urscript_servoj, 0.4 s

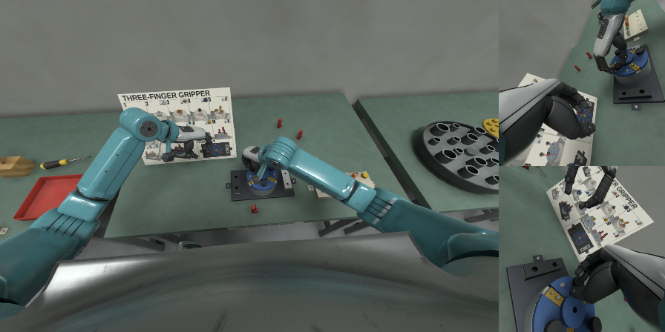R joints 30 22 -55 104 20 -69 26, 427 -42 102, 0 -1 -100, 84 54 -1, 23, tips 15 28 125, 24 67 125, 6 65 124. L joints 31 29 -31 104 49 -75 -12, 466 139 171, 0 0 -100, -64 76 0, 30, tips 15 -24 124, 24 -70 125, 6 -69 125. Torso joints 459. Base. Camera 96 -6 651, 53 -4 -85, -8 -100 0
servoj([0.5308, 0.3895, -0.9544, 1.8236, 0.3554, -1.2003, 0.4512]) # right
rq_move(194) # right
set_thumb([0.015, 0.028, 0.125]) # right
set_index([0.024, 0.067, 0.125]) # right
set_middle([0.006, 0.065, 0.124]) # right
servoj([0.5385, 0.5089, -0.5474, 1.8165, 0.8626, -1.3122, -0.2156]) # left
rq_move(175) # left
set_thumb([0.015, -0.024, 0.124]) # left
set_index([0.024, -0.070, 0.125]) # left
set_middle([0.006, -0.069, 0.125]) # left
set_torso([0.459])
set_base([0.000, 0.000, 0.0000])

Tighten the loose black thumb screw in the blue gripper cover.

servoj([0.8098, 0.4571, -1.1028, 1.5236, 1.2514, -1.0431, -0.6710]) # right
rq_move(188) # right
set_thumb([0.015, 0.026, 0.124]) # right
set_index([0.024, 0.066, 0.125]) # right
set_middle([0.006, 0.067, 0.125]) # right
servoj([0.5382, 0.5097, -0.5468, 1.8160, 0.8636, -1.3119, -0.2165]) # left
set_middle([0.006, -0.070, 0.125]) # left
